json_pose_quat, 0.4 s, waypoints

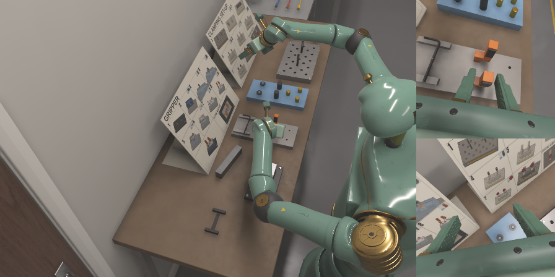R 579 -516 240, 57 -30 -76, -48 -88 -1, 90. L 425 -278 77, -1 -70 -71, -100 1 0, 33. Base. Camera 244 732 1219, 27 -59 -76, -94 -33 -7
{"right": {"position": [0.579, -0.516, 0.240], "rotation": [0.080, 0.910, -0.232, 0.334], "gripper": 0.090}, "left": {"position": [0.425, -0.278, 0.077], "rotation": [0.270, 0.651, -0.656, 0.269], "gripper": 0.033}, "base": [0.000, 0.000, 0.000]}

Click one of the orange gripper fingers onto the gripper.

{"right": {"position": [0.579, -0.515, 0.240]}, "left": {"position": [0.426, -0.278, 0.068]}}
